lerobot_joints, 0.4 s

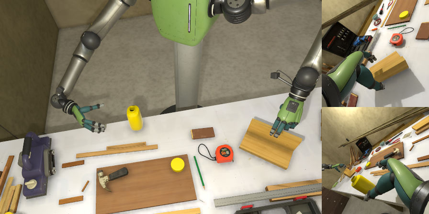R joints 44 30 -50 46 136 -82 -25, 541 -151 125, -62 76 -21, 78 63 0, 96, tips 15 -13 123, 21 105 124, 4 106 125, -12 107 122, -28 104 102. L joints 55 123 -104 123 71 -6 12, 235 530 138, 0 0 -100, -100 0 0, 81, tips 15 2 125, 23 -95 126, 7 -95 126, -10 -40 66, -22 -39 59. Camera 879 439 1019, -46 -35 -82, -51 86 -7
{"right_j1.pos": 43.7, "right_j2.pos": 30.5, "right_j3.pos": -49.7, "right_j4.pos": 45.8, "right_j5.pos": 136.3, "right_j6.pos": -81.8, "right_j7.pos": -24.6, "right_grip.pos": 100, "right_thumb_x.pos": 15.2, "right_thumb_y.pos": -12.5, "right_thumb_z.pos": 122.9, "right_index_x.pos": 21.1, "right_index_y.pos": 105.4, "right_index_z.pos": 124.3, "right_middle_x.pos": 4.2, "right_middle_y.pos": 106.3, "right_middle_z.pos": 124.9, "right_ring_x.pos": -12.5, "right_ring_y.pos": 107.1, "right_ring_z.pos": 121.8, "right_little_x.pos": -28.4, "right_little_y.pos": 104.3, "right_little_z.pos": 102.3, "left_j1.pos": 54.8, "left_j2.pos": 122.7, "left_j3.pos": -104.0, "left_j4.pos": 122.9, "left_j5.pos": 71.0, "left_j6.pos": -6.1, "left_j7.pos": 11.6, "left_grip.pos": 85, "left_thumb_x.pos": 14.7, "left_thumb_y.pos": 1.7, "left_thumb_z.pos": 124.5, "left_index_x.pos": 23.5, "left_index_y.pos": -94.6, "left_index_z.pos": 125.6, "left_middle_x.pos": 6.8, "left_middle_y.pos": -94.6, "left_middle_z.pos": 125.5, "left_ring_x.pos": -9.8, "left_ring_y.pos": -40.5, "left_ring_z.pos": 66.3, "left_little_x.pos": -21.7, "left_little_y.pos": -38.9, "left_little_z.pos": 59.4}

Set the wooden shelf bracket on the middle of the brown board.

{"right_j1.pos": 43.7, "right_j2.pos": 30.5, "right_j3.pos": -49.7, "right_j4.pos": 45.9, "right_j5.pos": 136.3, "right_j6.pos": -81.8, "right_j7.pos": -24.6, "right_grip.pos": 100, "right_thumb_x.pos": 15.4, "right_thumb_y.pos": -13.2, "right_thumb_z.pos": 122.5, "right_index_x.pos": 21.0, "right_index_y.pos": 105.4, "right_index_z.pos": 124.5, "right_middle_x.pos": 4.3, "right_middle_y.pos": 105.7, "right_middle_z.pos": 124.9, "right_ring_x.pos": -12.4, "right_ring_y.pos": 106.8, "right_ring_z.pos": 121.1, "right_little_x.pos": -27.8, "right_little_y.pos": 103.7, "right_little_z.pos": 102.5, "left_j1.pos": 54.9, "left_j2.pos": 122.7, "left_j3.pos": -104.0, "left_j4.pos": 122.9, "left_j5.pos": 71.0, "left_j6.pos": -6.2, "left_j7.pos": 11.6, "left_grip.pos": 100, "left_thumb_x.pos": 14.7, "left_thumb_y.pos": 12.4, "left_thumb_z.pos": 123.5, "left_index_x.pos": 21.3, "left_index_y.pos": -105.8, "left_index_z.pos": 124.7, "left_middle_x.pos": 4.1, "left_middle_y.pos": -106.0, "left_middle_z.pos": 125.6, "left_ring_x.pos": -12.6, "left_ring_y.pos": -78.8, "left_ring_z.pos": 121.9, "left_little_x.pos": -24.4, "left_little_y.pos": -62.2, "left_little_z.pos": 106.7}
